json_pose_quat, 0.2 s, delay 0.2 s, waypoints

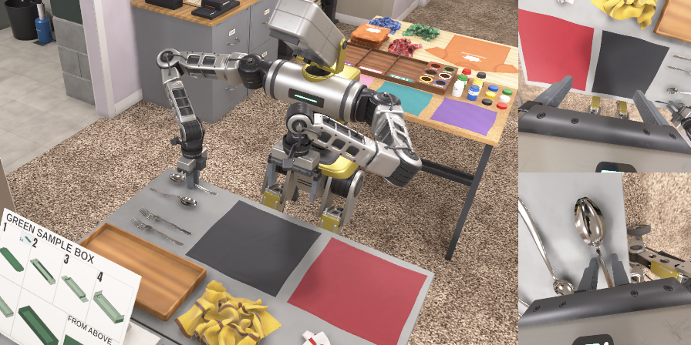R 278 -308 833, 0 0 -100, -100 -4 0, 24. L 446 133 1113, 0 0 -100, 0 -100 0, 110. Base. Camera 1433 566 1952, -71 -38 -59, -50 86 5
{"right": {"position": [0.278, -0.308, 0.833], "rotation": [0.000, 0.722, -0.692, -0.001], "gripper": 0.024}, "left": {"position": [0.446, 0.133, 1.113], "rotation": [0.000, -1.000, 0.000, 0.000], "gripper": 0.110}, "base": [0.000, 0.000, 0.000]}

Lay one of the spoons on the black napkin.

{"right": {"position": [0.279, -0.307, 0.834], "rotation": [0.000, 0.727, -0.686, -0.001], "gripper": 0.018}, "base": [0.000, 0.000, -0.001]}
